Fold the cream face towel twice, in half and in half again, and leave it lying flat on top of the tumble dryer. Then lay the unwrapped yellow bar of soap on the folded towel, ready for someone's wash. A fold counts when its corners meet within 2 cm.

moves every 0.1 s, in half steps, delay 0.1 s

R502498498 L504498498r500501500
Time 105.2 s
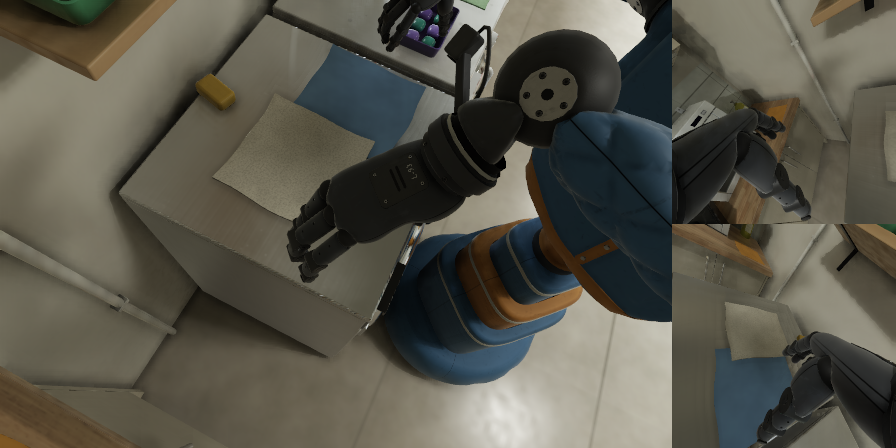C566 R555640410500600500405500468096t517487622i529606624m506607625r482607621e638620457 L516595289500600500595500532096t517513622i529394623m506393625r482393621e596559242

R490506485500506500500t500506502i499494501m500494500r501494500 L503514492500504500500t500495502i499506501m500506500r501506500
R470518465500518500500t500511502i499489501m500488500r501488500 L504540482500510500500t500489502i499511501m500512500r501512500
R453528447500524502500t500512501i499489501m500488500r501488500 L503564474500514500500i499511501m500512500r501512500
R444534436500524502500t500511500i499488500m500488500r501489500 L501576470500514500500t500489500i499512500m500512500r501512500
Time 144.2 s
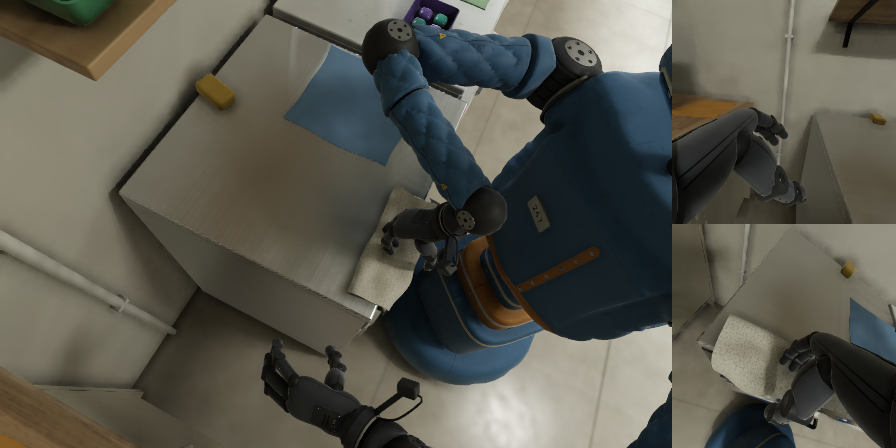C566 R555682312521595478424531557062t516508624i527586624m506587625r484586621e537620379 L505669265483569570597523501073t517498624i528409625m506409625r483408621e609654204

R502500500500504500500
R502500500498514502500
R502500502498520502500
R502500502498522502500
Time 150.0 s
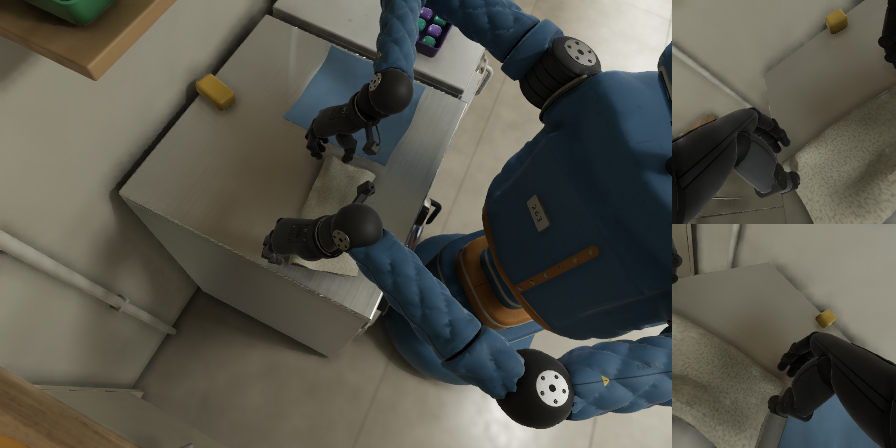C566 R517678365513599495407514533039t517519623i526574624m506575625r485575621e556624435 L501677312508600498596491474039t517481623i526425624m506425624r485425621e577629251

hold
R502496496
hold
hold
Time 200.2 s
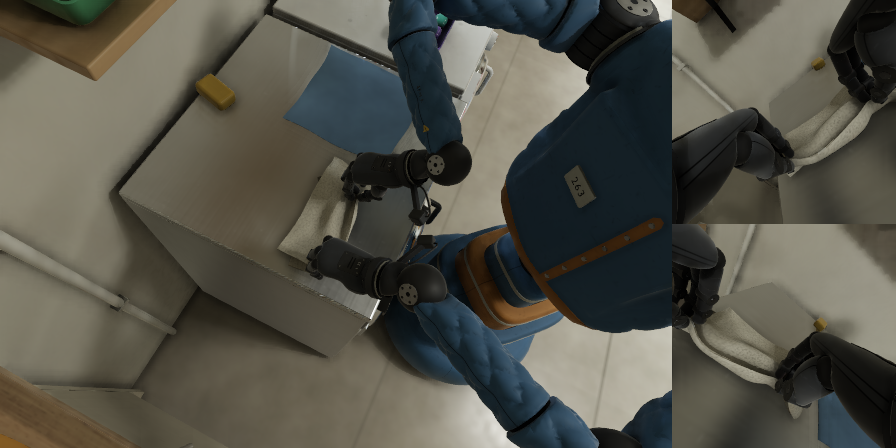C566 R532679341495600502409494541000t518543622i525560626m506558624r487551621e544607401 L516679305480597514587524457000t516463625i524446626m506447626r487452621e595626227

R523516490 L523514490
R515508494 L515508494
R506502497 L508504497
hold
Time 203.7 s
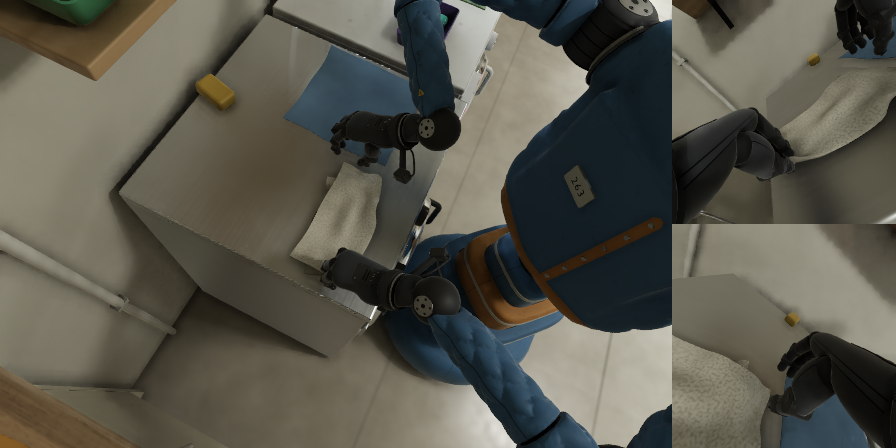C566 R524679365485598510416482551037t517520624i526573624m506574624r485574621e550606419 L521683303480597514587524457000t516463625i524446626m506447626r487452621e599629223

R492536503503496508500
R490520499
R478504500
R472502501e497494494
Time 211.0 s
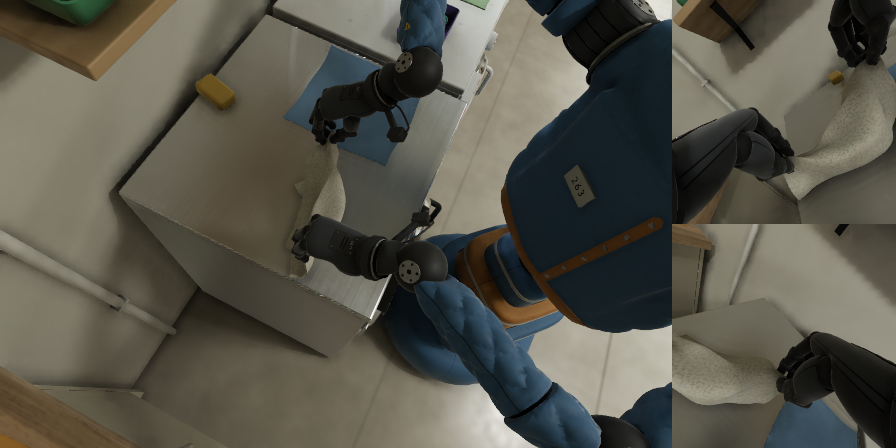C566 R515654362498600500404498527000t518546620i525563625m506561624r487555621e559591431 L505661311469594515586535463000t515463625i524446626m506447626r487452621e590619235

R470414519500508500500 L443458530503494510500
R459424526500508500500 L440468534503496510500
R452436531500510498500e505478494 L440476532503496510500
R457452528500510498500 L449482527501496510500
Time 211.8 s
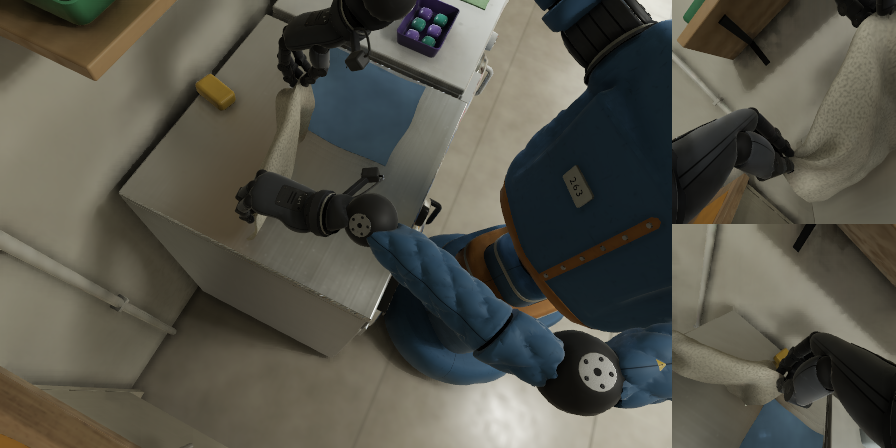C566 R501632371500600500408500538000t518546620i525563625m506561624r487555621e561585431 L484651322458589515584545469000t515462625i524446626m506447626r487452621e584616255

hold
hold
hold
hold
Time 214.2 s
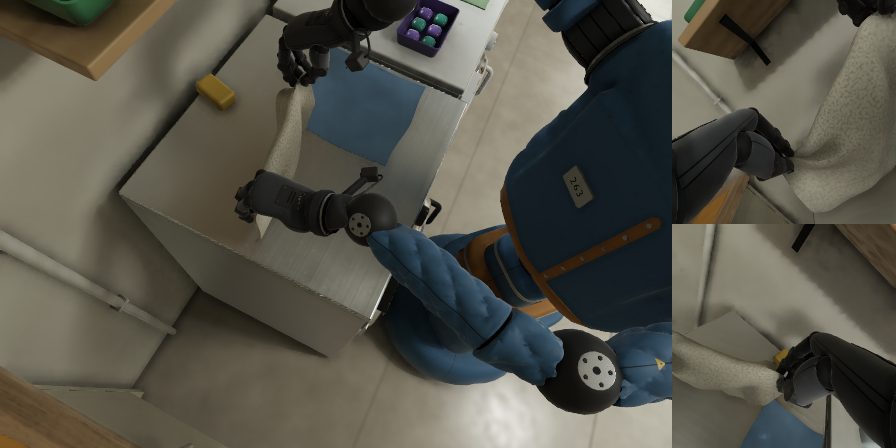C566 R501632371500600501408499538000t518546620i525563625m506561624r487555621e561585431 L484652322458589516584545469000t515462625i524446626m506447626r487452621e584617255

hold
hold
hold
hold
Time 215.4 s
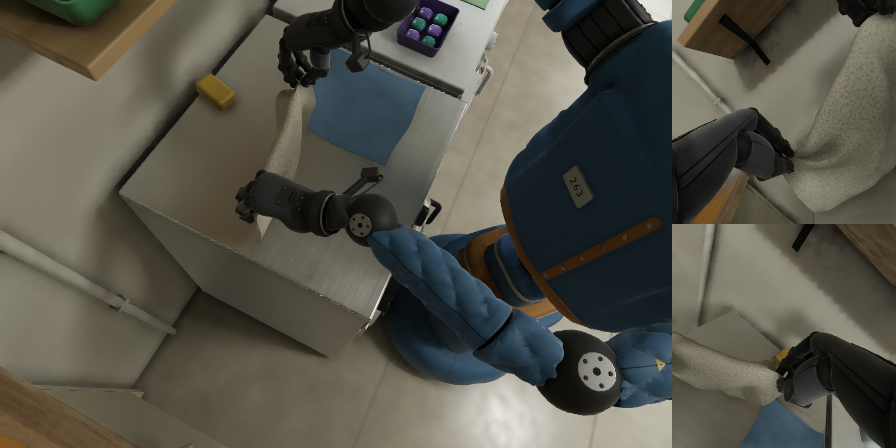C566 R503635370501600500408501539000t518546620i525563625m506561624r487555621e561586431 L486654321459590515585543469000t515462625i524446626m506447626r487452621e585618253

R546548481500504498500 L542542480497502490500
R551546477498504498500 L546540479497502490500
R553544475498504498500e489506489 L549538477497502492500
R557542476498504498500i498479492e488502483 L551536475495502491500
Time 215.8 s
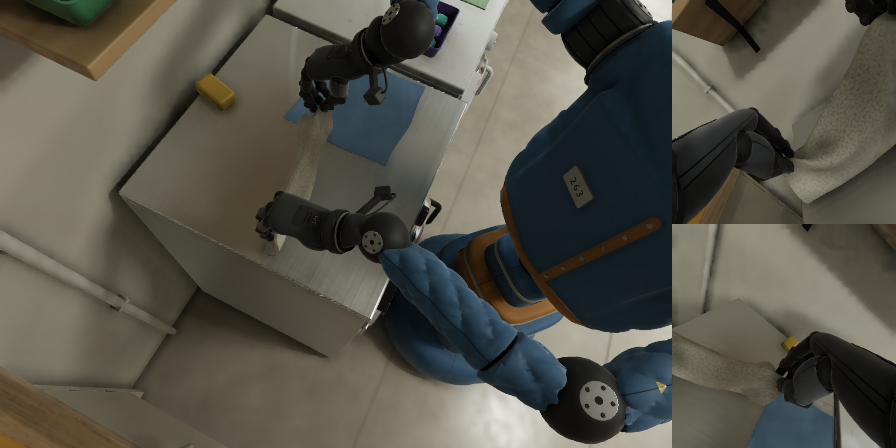C566 R513646366502600499409502542000t517546620i525563625m506561624r487555621e559589430 L495664317466593513587537467000t515462625i524446626m506447626r487452621e587622244

R557540476500506498500 L551532475495502489500
R557538476500506498500 L551532477497502490500e516518467
R557538474498504496500t503521489 L551534477497502490500
R557538474498504496500 L551532475497502490500
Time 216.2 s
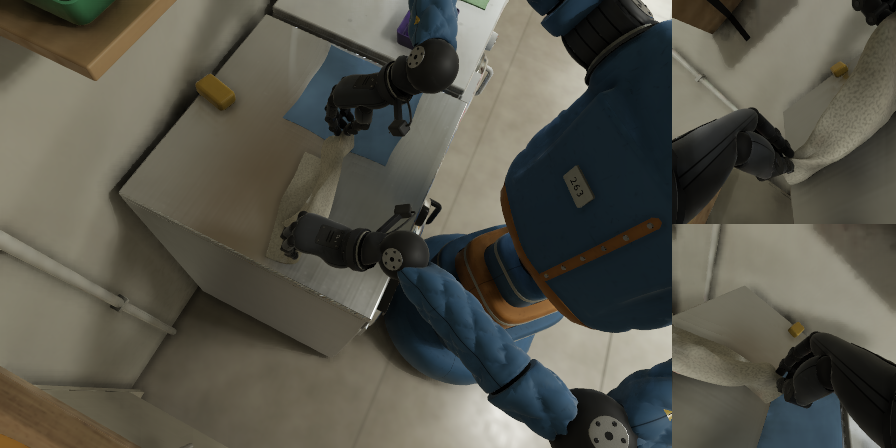C566 R523654361503600499411503545000t517546620i525562625m506561624r487555621e557590427 L504671312471595511588531465000t515463625i524446626m506447626r487452621e590624238

R557538476498504498500 L551530475497502492500
R557538474498504498500 L551532477497502492500
R557536476500504498500 L551532477495502489500
R550532479500504498500 L545526479495502489500
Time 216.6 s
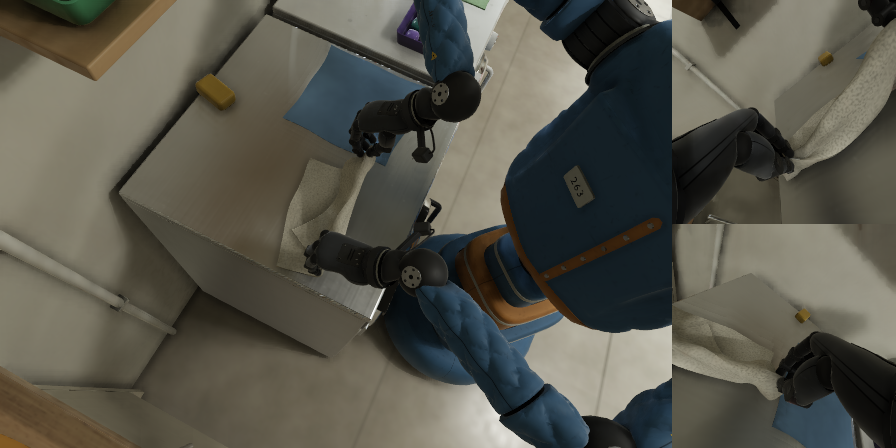C566 R535663356505600497412506548000t517546620i525562625m506561624r487555621e552593420 L515678307478597509590524463000t515463625i524446626m506447626r487452621e594627231

R540524482498504498500 L536520482497502492500
R523512490 L521510492499502494500
R510502497500502498500 L508502497
hold
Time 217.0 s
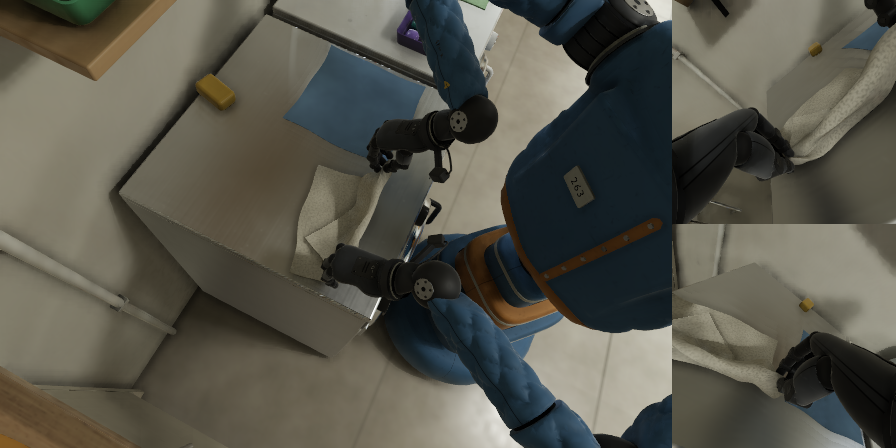C566 R544669352506600497414507550000t517546620i525562625m506561624r487555621e549596414 L522683303484598507590518461000t515463625i524446626m506447626r487452621e596628226

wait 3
L502498500
L502498502
hold
hold
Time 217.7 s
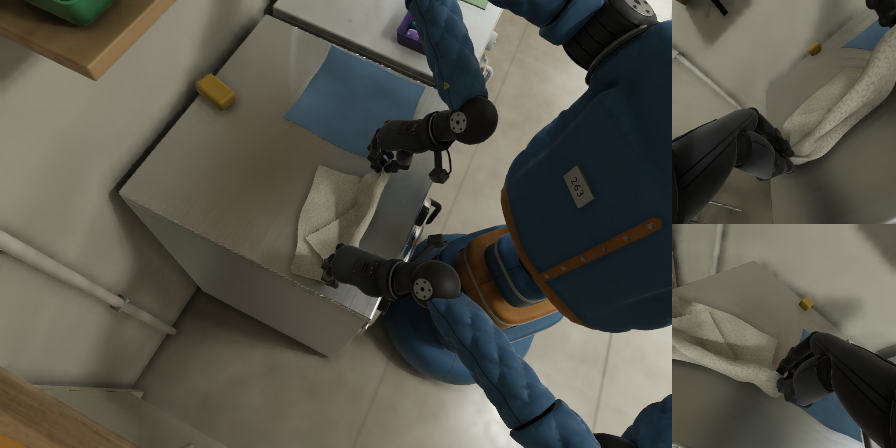C566 R544669352506600497414507551000t517546620i525562625m506561624r487555621e549596414 L522683304484599507590517461000t515463625i524446626m506447626r487452621e596628227

hold
R485502506502490504500
R466506513501480506500
R458510518502478504500e515500532
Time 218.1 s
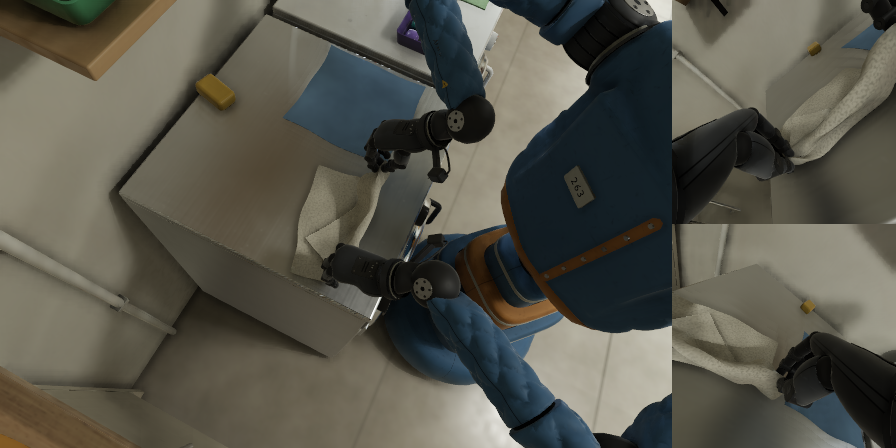C566 R541669353505600498412505546000t517546620i525562625m506561624r487555621e549596415 L522683304484599507590517461000t515463625i524446626m506447626r487452621e596628227

R458514518502478504500
R460520514501478506500
R463524512501478506500
R467532511501478506500i498478491
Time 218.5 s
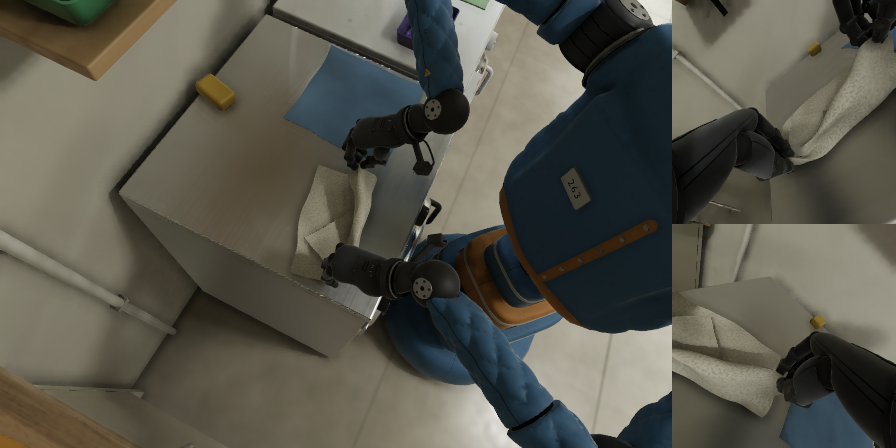C566 R530675357501600500404501529000t517546620i525563625m506560624r487555621e553598423 L522683304484599507590517461000t515463625i524446626m506447626r487452621e596628226

R471536507501478506500
R479534504501478506500
R486526503501480506500e508528517
R494512501500488504500
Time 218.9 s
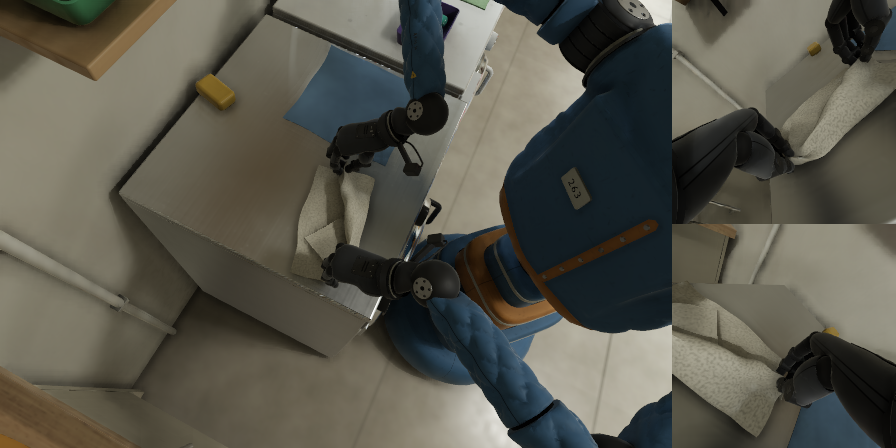C566 R525681358498600501401498515000t517546620i525563625m506560624r487555621e554602426 L522683304484599507590517461000t515463625i524446626m506447626r487452621e596628226

R500502502500496502500
hold
hold
hold
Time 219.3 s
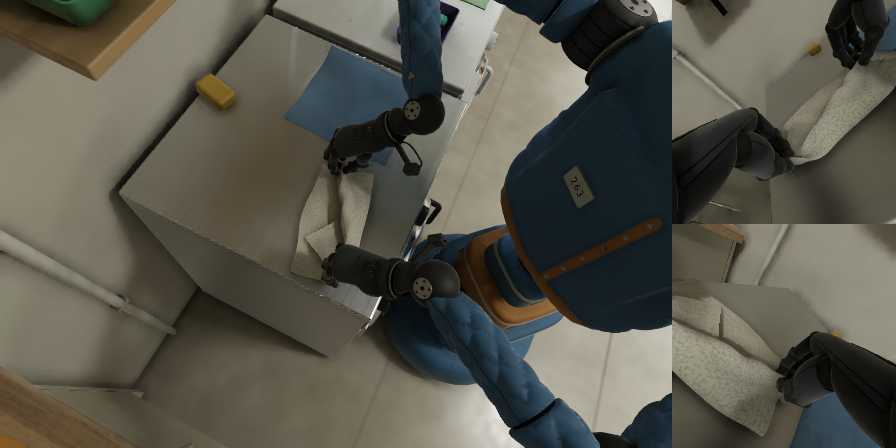C566 R524683359497600501401497511000t517546620i525563625m506560624r487555621e555604428 L522683304484599507590517461000t515463625i524446626m506447626r487452621e596628227

L506498499
L508498497t506466484i498520491m500512493
L509498495t503483493i499508496m500503496r499494500
L509498495t502494498i500503498m500501498r500495500
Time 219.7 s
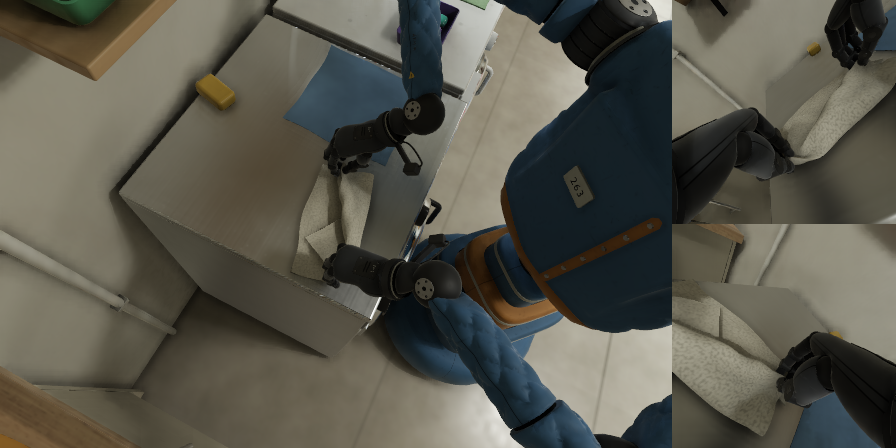C566 R524683359497600501401496511000t517546620i525563625m506560624r487555621e555604428 L523683303484599507590517461001t515463625i524446626m506446626r487451621e597628226

L510498497t502503499i500495499m500495499r499491500
L510498497t502499499i500499499m500500499r500496500
L509498495t502505499i501493499m500494498r499492500
L506494497t501503499i500496499m500498499r500497500
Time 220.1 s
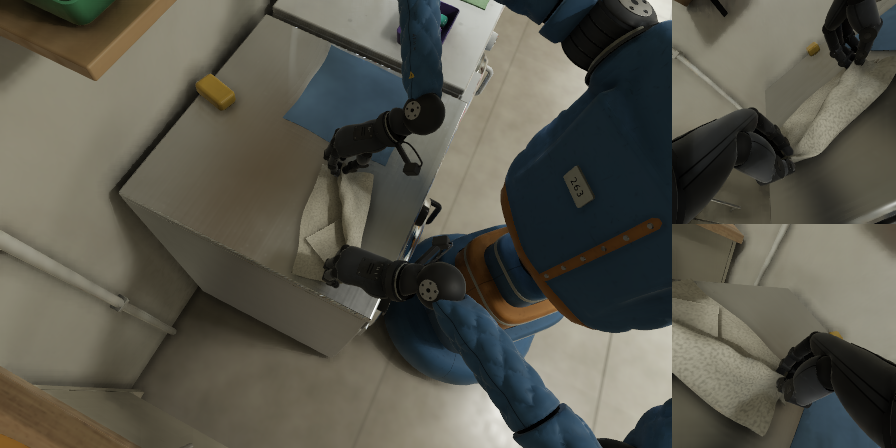C566 R524683359497600501401496511000t517546620i525563625m506560624r487555621e555604428 L524683303484599507590517461006t517464624i524442624m506442625r487443621e597628225

L500470502496504496500t500508500i501491500m500493500r499492500
L487448509495510489500t499511500i501490500m500490500r499491500
L466450519493512487500i501491501m500490501r499491500
L449468529493512487500r499493500
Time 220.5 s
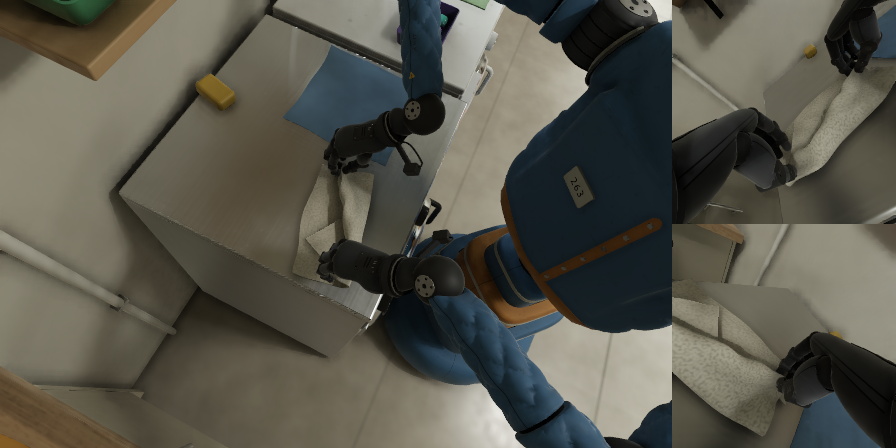C566 R524683359496600501401496511000t517546620i525563625m506560624r487555621e555604428 L521676304491599504589510455027t517475623i526431624m506432624r486433621e593620229

L442482532493512487500
L449490529495512489500
L472494517
L493496505500502500500
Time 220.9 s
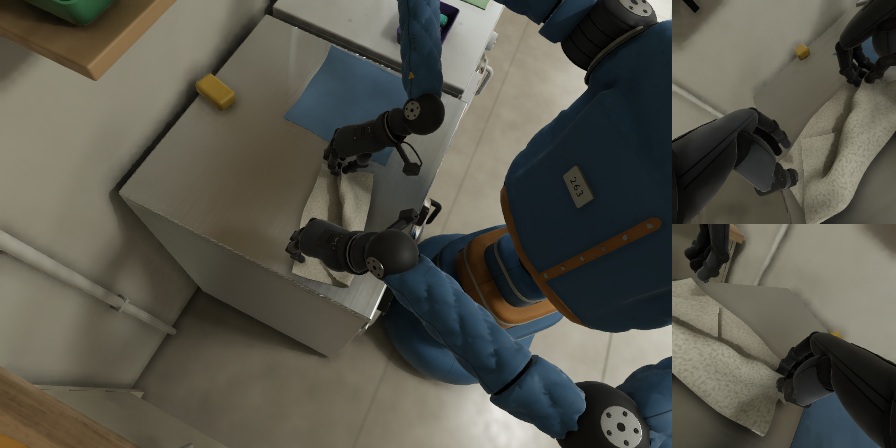C566 R524683359497600501401497511000t517546620i525563625m506560624r487555621e555604428 L511674310499600501586501449031t516477623i526429625m506429625r485429621e588617241

hold
hold
R502498498
L507504507t500501501i500499500m500499500r500499500
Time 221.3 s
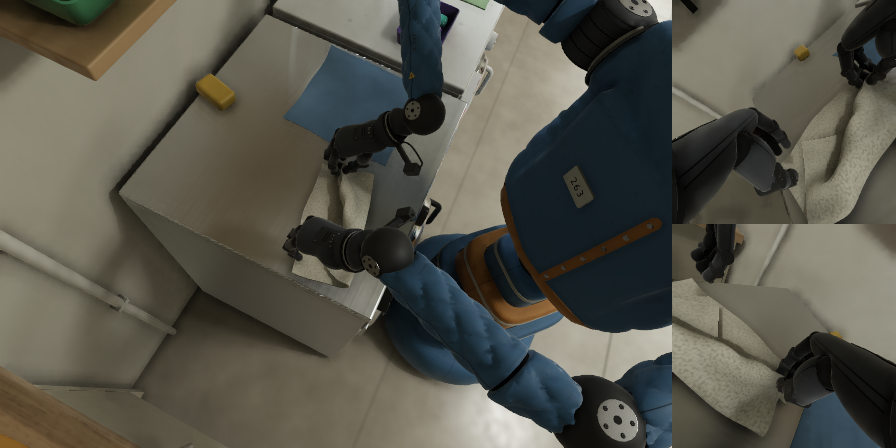C566 R524683359497600501401496511000t517546620i525563625m506560624r487555621e555604428 L510674310499600501586502448031t516477623i526429625m506429625r485429621e587617243

L514514520500502500500
L517526530500504500500t500501500
L517536528
L514538520500502500500
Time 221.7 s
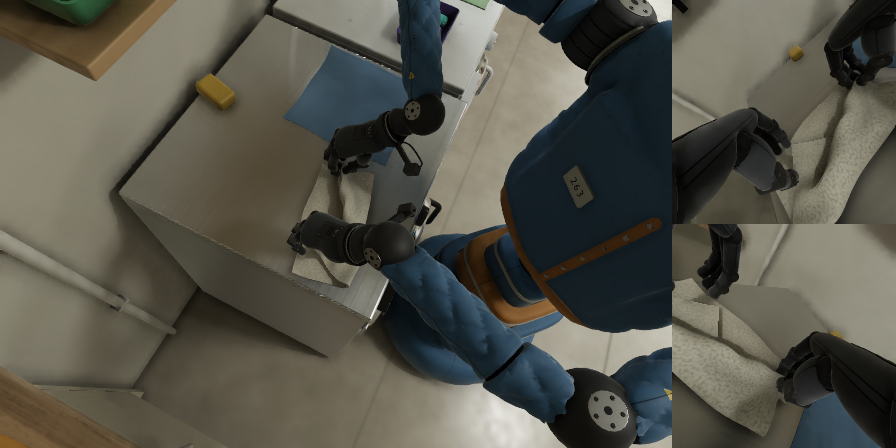C566 R524683359497600501401496511000t517546620i525563625m506560624r487555621e555604428 L513680316499600501585501447033t516478624i526428625m506429625r485428621e587620245

L507532507500504500500
L502522502t501498500i500501500m500501500r500503500
L500510502t501491499i500505499m500503499r501507500
L500500502t500496500i500505500m500505500r500505500
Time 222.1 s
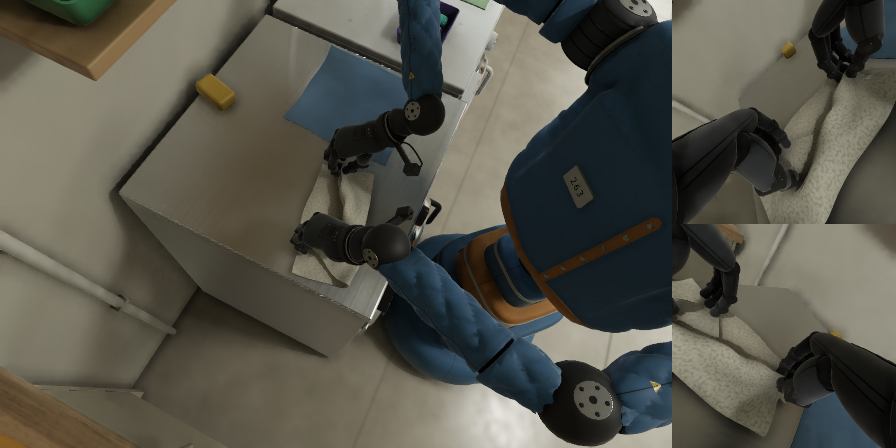C566 R524683359497600501401496511000t517546620i525563625m506560624r487555621e555604428 L513685317499600501584501445032t516478623i526429625m506429625r485430621e587623247

L500500502t500498500i500502500m500501500r500503500
L498500502t501488497i499507498m500504499r500503500
L498500502t503475492i499513496m500507497r500504500
L498500504t504469488i499517495m500509497
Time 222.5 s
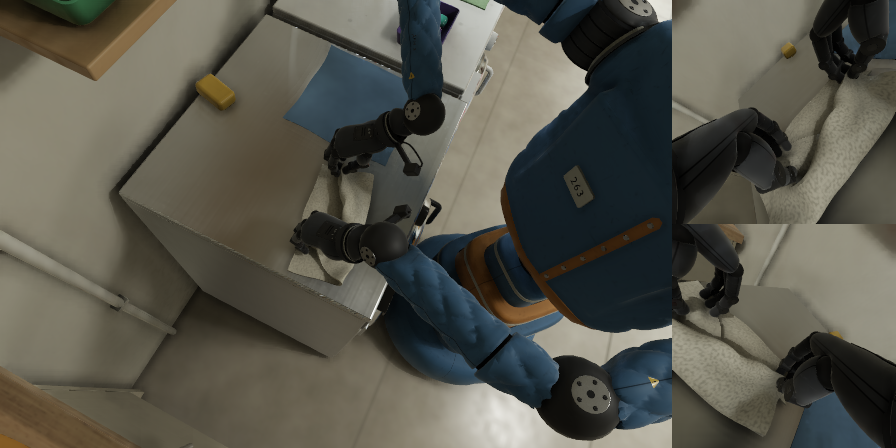C566 R524683359497600501401496511000t517546620i525563625m506560624r487555621e555604428 L512685318499600501584501445011t517464621i525438623m506435623r486436621e586623249

L498498504i499513496m500508498r500503500
L498496502i499512496m500506498r500503500
L498496502t502482492i499513496m500506499r500503500
L498498502t502481492m500506499r500503500
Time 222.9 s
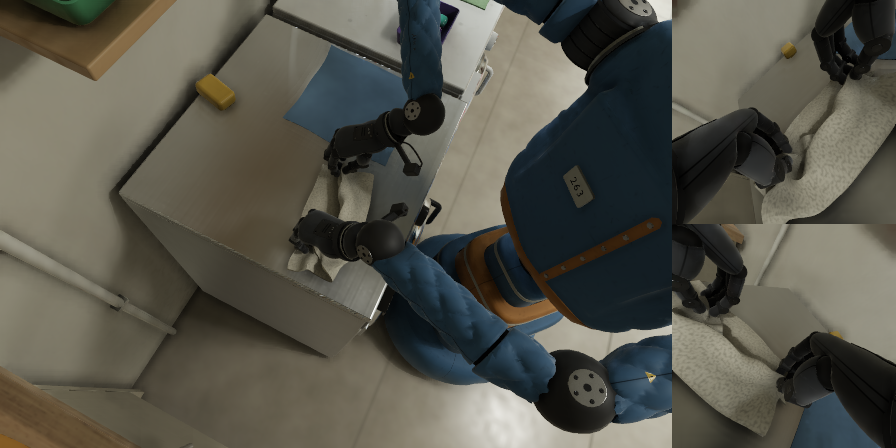C566 R524683359497600501401496511000t517546620i525563625m506560624r487555621e555604428 L511685319499600501584501445001t518458619i525440623m506440622r486440621e586623250

L498498502t503480491i499514495m500507498r500503500
L498498502t503479491i499515495m500508498r500503500
Lt503479490i499516494r500503500
Lt503478490i499517494m500508497
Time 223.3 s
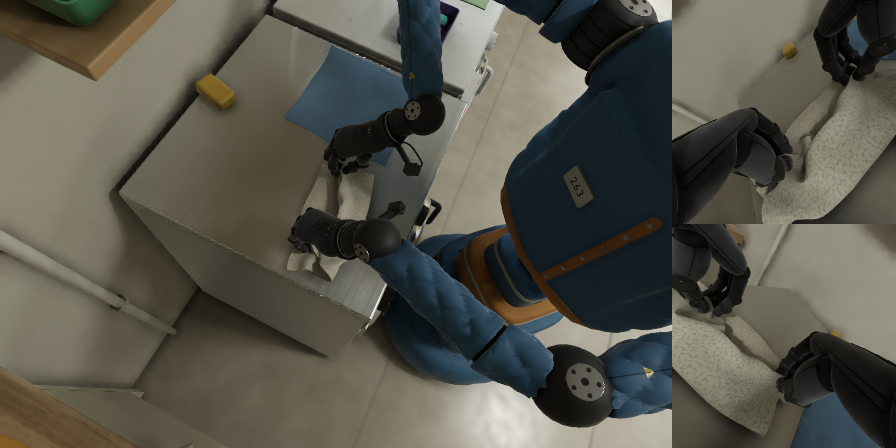C566 R524683359497600501401496511000t517546620i525563625m506560624r487555621e555604428 L510685319499600501584501445000t518458620i525441624m506441624r487444621e586623252

Lt503477489m500509497r500503500
hold
Li499518493
Lt503476488m500509496
R504492498 L507492495500494502500r500501500
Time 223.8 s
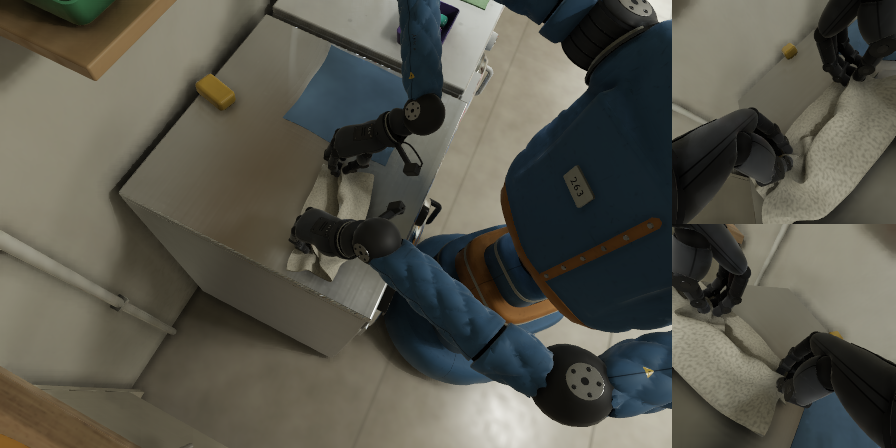C566 R524683359497600501401496511000t517546620i525563625m506560624r487555621e555604428 L510685319499600501584501445000t518458621i525441624m506442624r487446621e586623252

R506482499500504498500 L511478487500482502500m500509496
R510472497498508496500 L516464478500472502500i498518493
R515466494498508496500 L521456472500468502500
R519464494500506498500 L523458468500468504500t504475488m500510496
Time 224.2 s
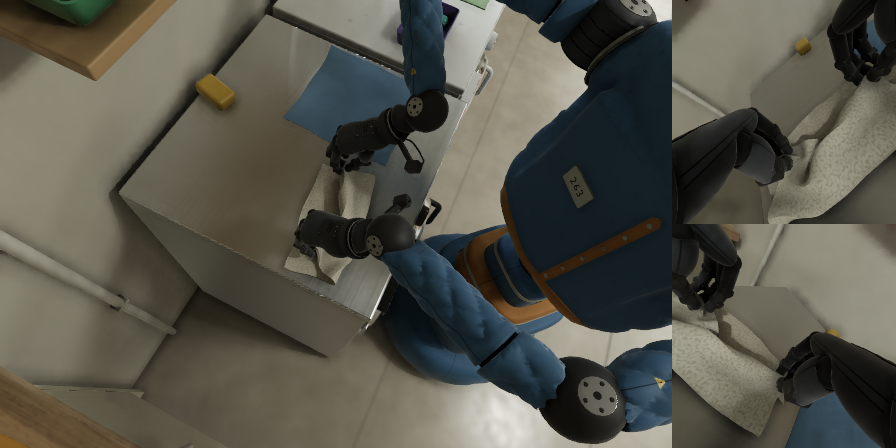C566 R526678358499600500401499516000t517546620i525563625m506560624r487555621e555602428 L513679315497600501592503462000t517458621i525442624m506442624r487447621e586618246

R521464492500506498500 L526462467502468504500i498518492r500501500
R523468490500508496500 L528464465502468502500i498519492
R525470489500508496500 L532468463500468502500
R525474491500508496500 L532474463500468502500t504474487
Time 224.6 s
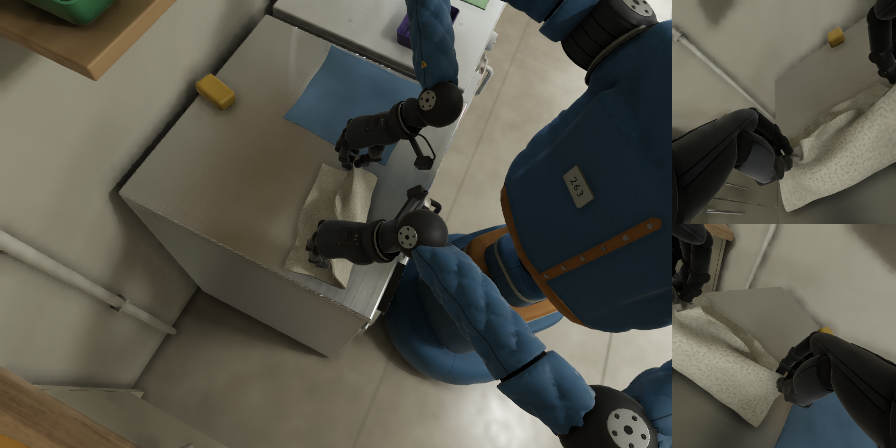C566 R531671356501600500402501521000t517546620i525563625m506560624r487555621e554600426 L518671308494600501599506485000t516458621i525442625m506442625r487448621e588614238

R523480492500508496500 L530480467500468502500m500511495
R519486494 L521486474500474502500
R510492499500502498500 L510492485500486500500r500501500
hold
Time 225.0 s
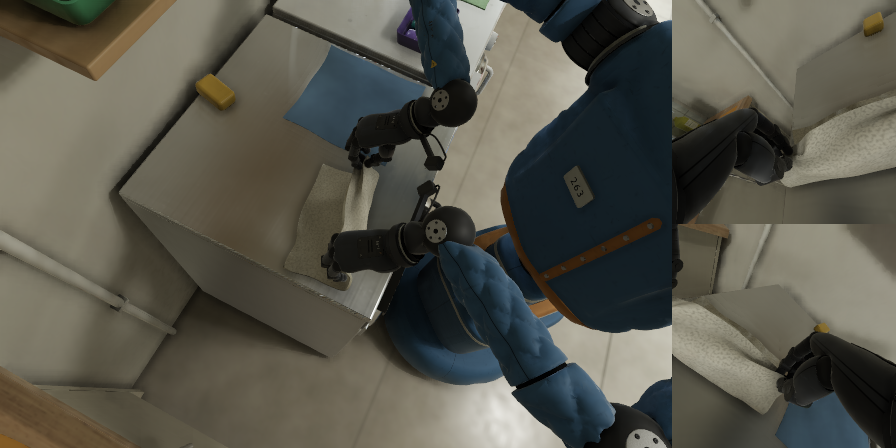C566 R534669355503600500403503524000t517546620i525563625m506560624r487555621e554598424 L523669304493600501600507503000t516458621i525442625m506442625r487448621e589612235

hold
hold
R493506505502502504500 L488506501498502502500
R483514510503502510500e498506500 L473512507498504504500
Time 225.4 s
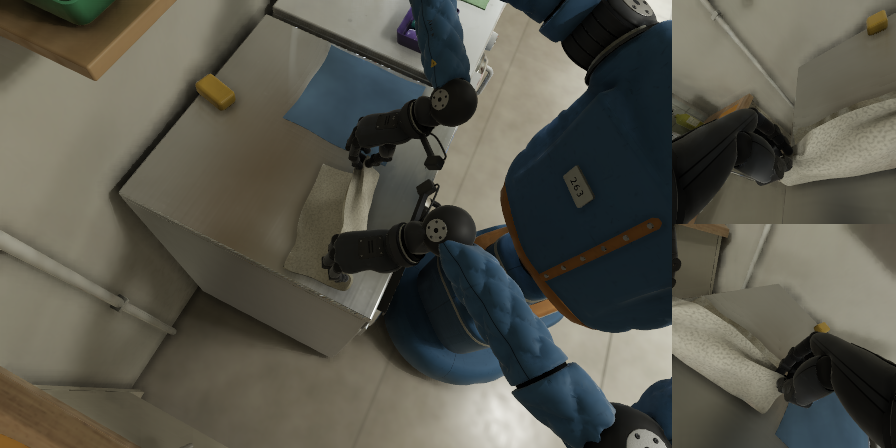C566 R534669355503600500403503524000t517546620i525563625m506560624r487555621e554598424 L522669304493600500600507503000t516458621i525442625m506442625r487449621e589612235

R479520512503500512500e498506498 L467520511500504504500
R481524512503500512500 L468524513499504506500
R485530510503500510500 L471530509499504506500
R489530509505500511500 L473530509499504506500
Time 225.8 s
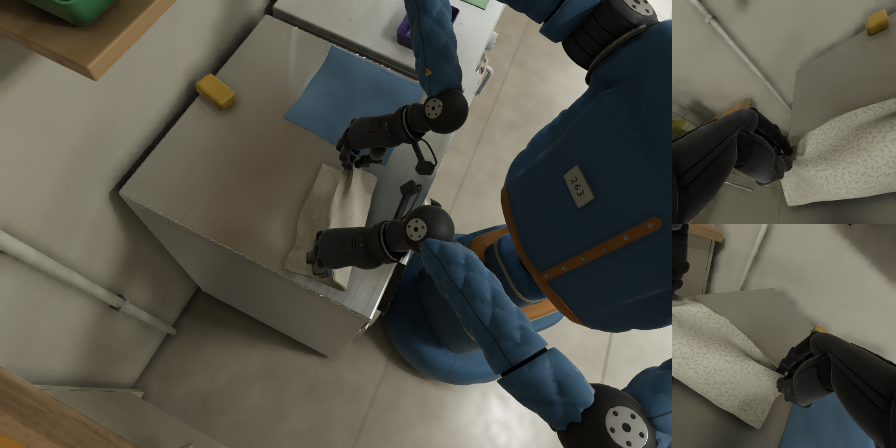C566 R529674357495600501403495525000t517546620i525563625m506560624r487555621e553600424 L515674307490599500599510501000t516458621i525442625m506442625r487449621e588615240

R493528505505500513500 L481530506499504506500
R498524504503500512500 L488528503499504506500
R500512504 L494518499
R502502502
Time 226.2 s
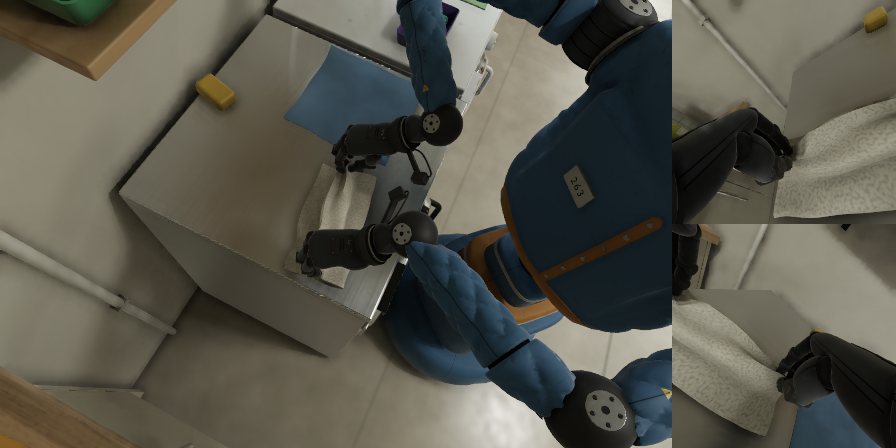C566 R527679358487599504404486525000t517546620i525563625m506560624r487555621e552604422 L511680308486599500599514498000t516458621i525442625m506442625r487449621e587620244

hold
hold
R498500502t503515493i498482493m500493497 L498498498t504477489i499518493m500510496r500499500
R496500504t502512495i499483494m500494497 L494498497t502489496i499510497m500505498r500496500
R493498505t501506498i499487496m500495498r500501500 L492498499t501504501i500500499m500499499r499493500
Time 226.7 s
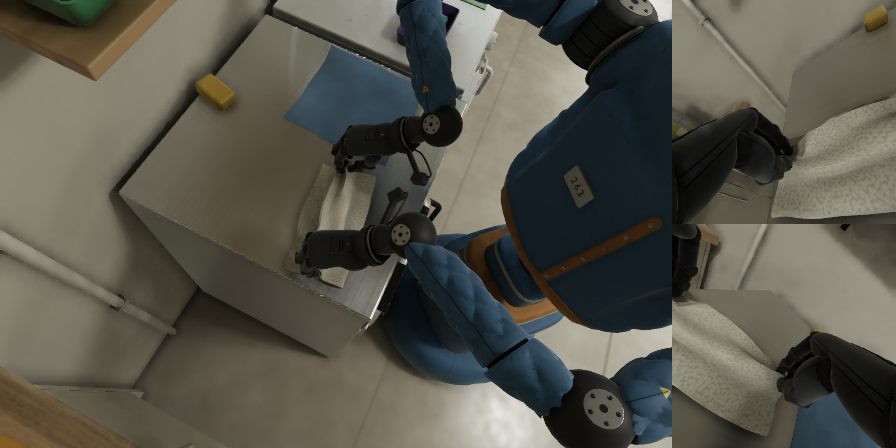C566 R526680358487599503404486525000t517546620i525563625m506561624r487555621e552605422 L511680308486599500599514498000t516458621i525442625m506442625r487449621e587620244

R493498505t500495502i500494498m500499500r500504500 L492498499t500507502i500498500m500498500r499492500
R494498503t500484503i500501499m500503500r499509500 L492498497t500513502i501493500m500493500r499492499
R494498503t500486503i500500499m500501500r499506500 L494498499t500508501i500496500m500497500r500496500
R494496501t500482502i501507500m500507500r499509500 L494496501t500509500i501493500m500494500r499493500
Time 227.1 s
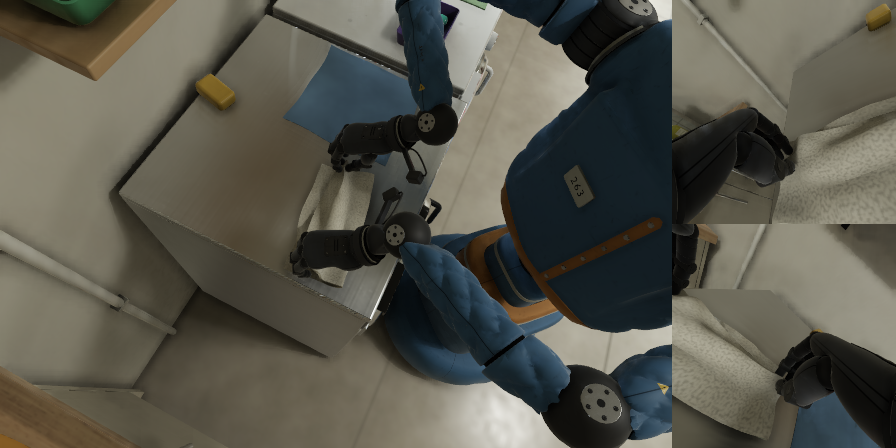C566 R524680359487599504404486525008t517537622i525561624m506562624r486561621e552605423 L508680308486599500599514498014t517468624i525438625m506438625r486439621e587620246

R494496501t500494501i500503500m500503500r500503500 L494496501t500501500i500499500m500499500r500497500
R494496501t500493500i501507500m500507500r499507500 L494496501t500505500i501495500m500494500r499493500
R494496501t500499500i500502500m500502500r500502500 L494498501t500501500i500498500m500498500r500497500
R494496501t500493500i501507500m500507500r499507500 L496498502t500507500i501493500m500492500r499493500
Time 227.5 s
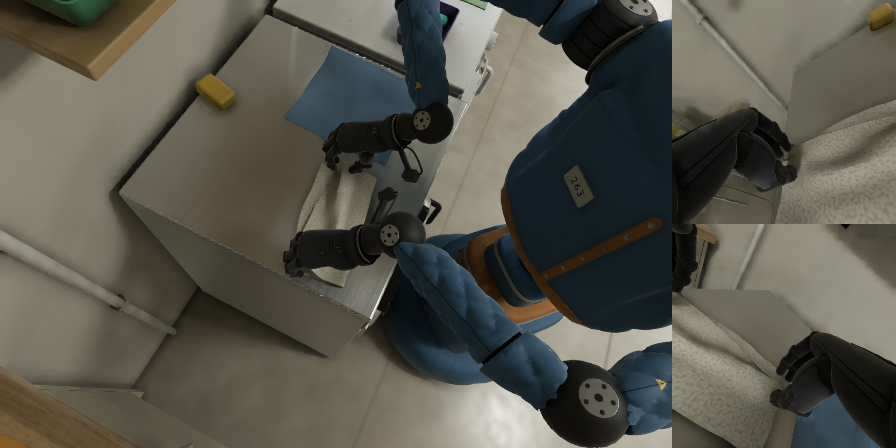C566 R523680360487599504404486524025t517526623i525568624m506568624r486568621e553604424 L506680309486599500599514498024t517474624i525433625m506433625r486433621e586620248

R494494501t500498500i500502500m500502500r500502500 L496494500t500502500i500499500m500498500r500499500
R498480502t500493500i501507500m500507500r499507500e502486502 L496478496t500506500i501494500m500494500r499494500
R504462504t500494500i501506500m500506500e507478511 L497462492t500506500i501494500m500494500r499494500
R512456517m500505500e516478522 L494456479t500506500
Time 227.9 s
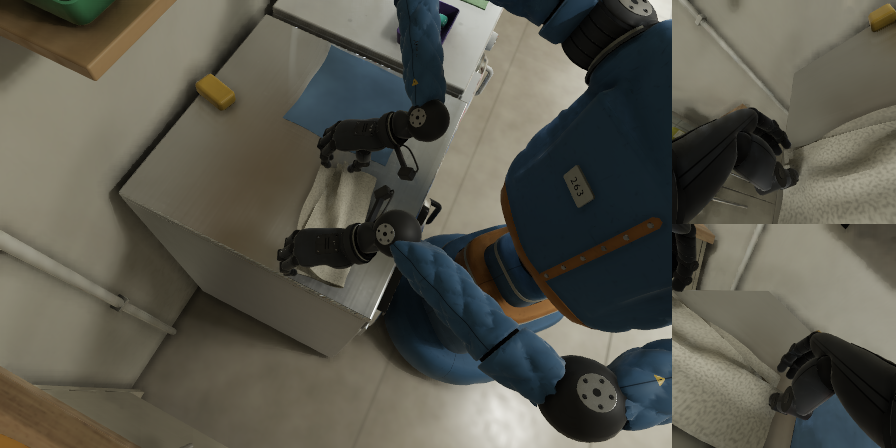C566 R521677360487599504404486524036t517520623i526573624m506573625r485574621e554602425 L505678309486599500599514498034t517478624i526428625m506428625r485428621e586618247

R519460528r500502500e524488537 L491460469
R521470532e526494537 L487468466
R517478530 L487478470
R510488517 L494488481
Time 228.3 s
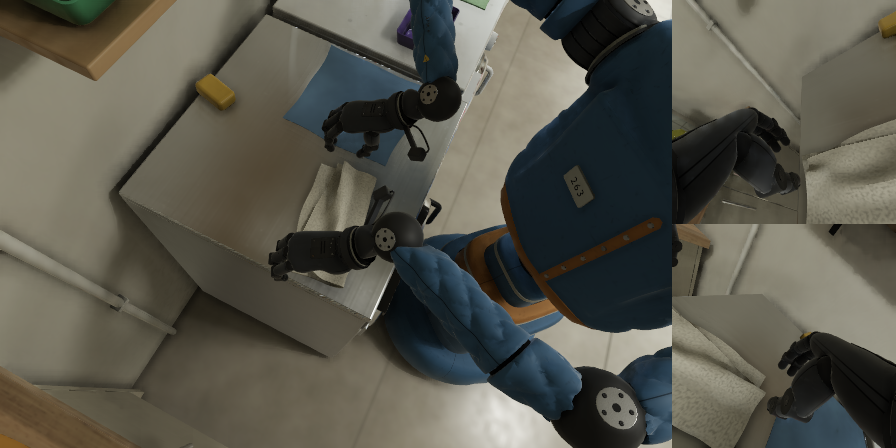C566 R525670366487599503404486525044t517517624i526577624m506577625r485577621e559600433 L502670303486599500599514498043t517483624i526423625m506423625r485423621e586614244

L499494492
hold
hold
R507500495499486506500t500497500i500502500m500503500r500503500
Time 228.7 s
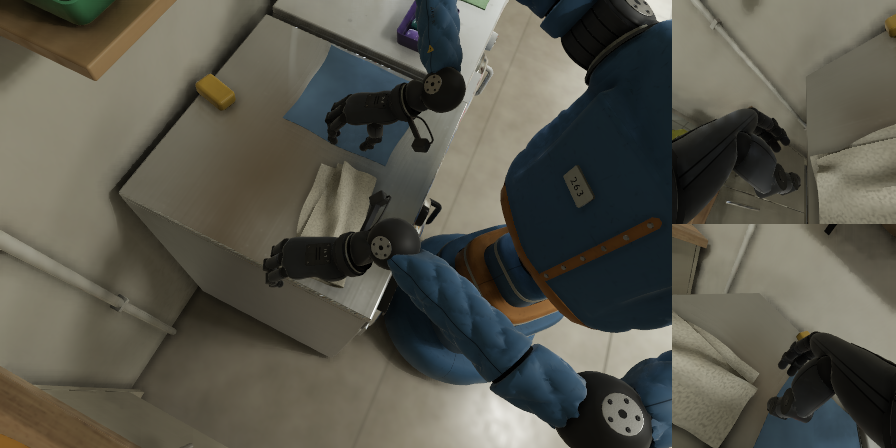C566 R525669368487599504404486524044t517517624i526577624m506577625r485577621e560600434 L501670301486599500599514498043t517483624i526423625m506423625r485423621e587614243

R509502491497470512500t500493500i501506500m500507500r499507500
R511504491495464514500t500494500e534534540
R511504489495464514500
R511504489495466512500
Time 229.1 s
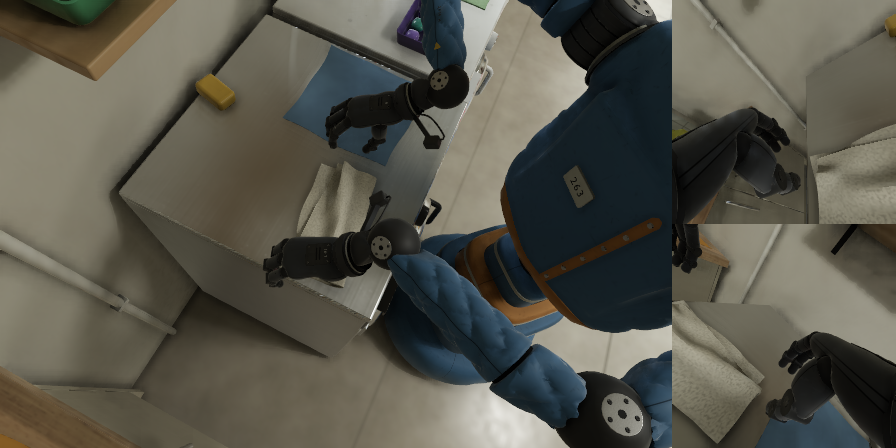C566 R526670366479598498402479505055t517511624i527582624m506583625r484583621e566605442 L501670301486599500599514498043t517483624i526423625m506423625r485423621e587614243

R509504489495466512500e540524538
R509506491495464514500
R509508493495464514500
R507510493495466514500
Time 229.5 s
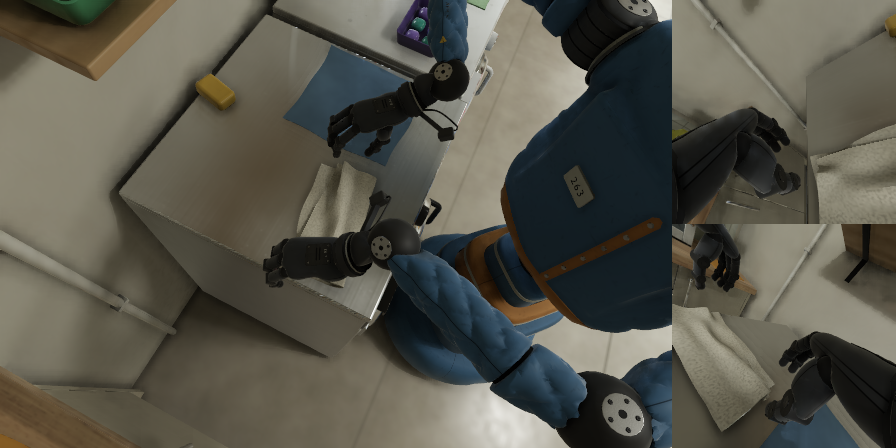C566 R527672364473596489406471483056t517510624i527583624m506584624r484584621e573609448 L501670301486599500599514498043t517483624i526423625m506423625r485423621e587614243

R507512493495466512500
R505510494493464511500
R504510496493464513500
R502512498495466514500
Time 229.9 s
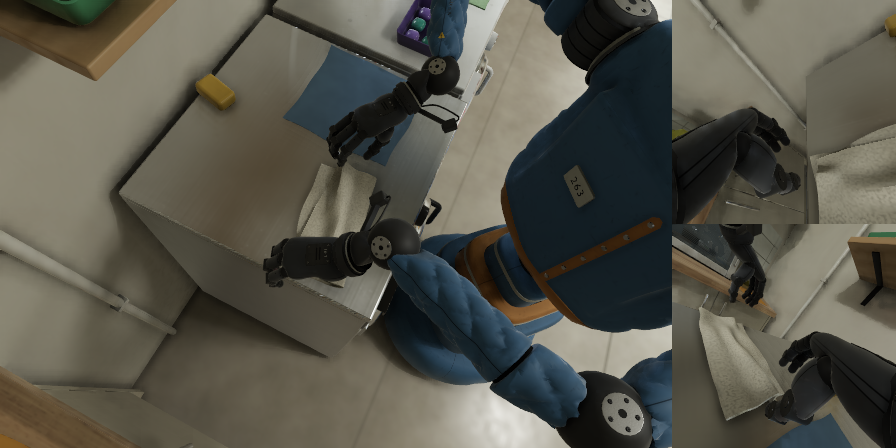C566 R528674362468592476419460458056t517510624i527583624m506584624r484584621e583611455 L501670301486599500599514498043t517483624i526423625m506423625r485423621e587614243

R502512498495466514500
R502510498495466514500
R502510500495466512500
R502508500497472508500
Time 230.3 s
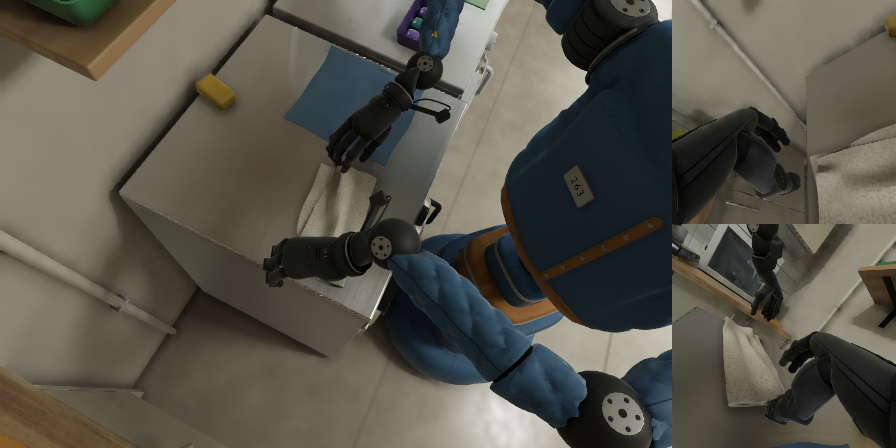C566 R528677361466588465434452442056t517510624i527583624m506584624r484584621e587612456 L501670301486599500599514498043t517483624i526423625m506423625r485423621e587614243

R502504500497480506500
R502500498497484506500
R502500498497484506500
R502502498497488506500
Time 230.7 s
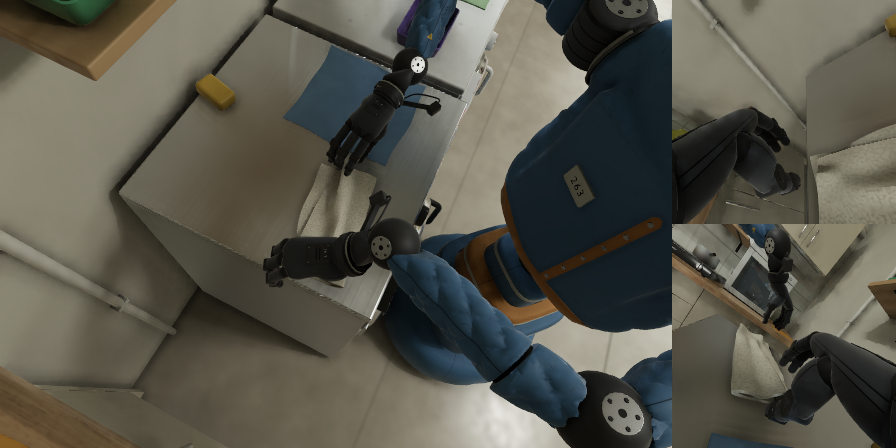C566 R528679361469585457449447432056t517510624i527583624m506584624r484584621e587613457 L501670301486599500599514498043t517483624i526423625m506423625r485423621e587614243

R502504498
R502502496
R502502498
R502500498
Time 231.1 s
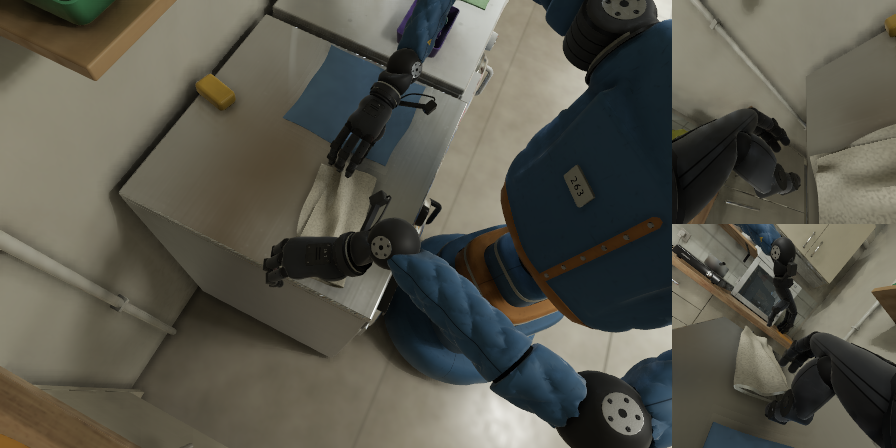C566 R528680361469584455453445431056t517510624i527583624m506584624r484584621e587613456 L501670301486599500599514498043t517483624i526423625m506423625r485423621e587614243

R502498498
hold
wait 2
Re500506498
hold
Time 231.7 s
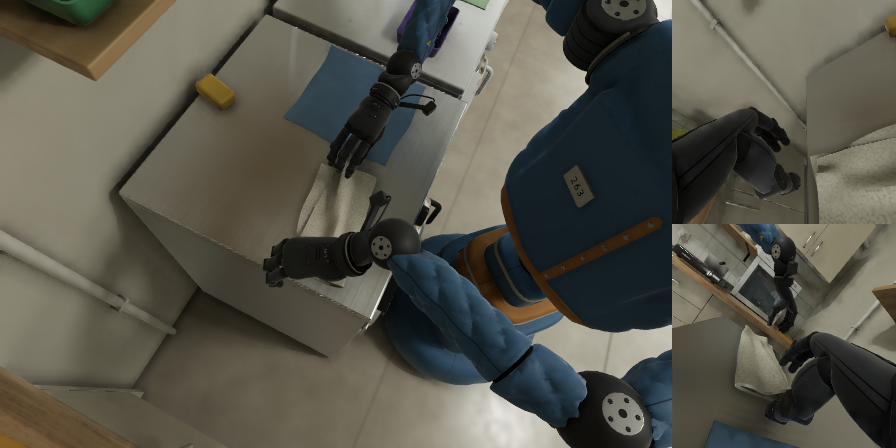C566 R528681361469584455453445431056t517510624i527583624m506584624r484584621e587614456 L501670301486599500599514498043t517483624i526423625m506423625r485423621e587614243

hold
Re502508498
hold
hold
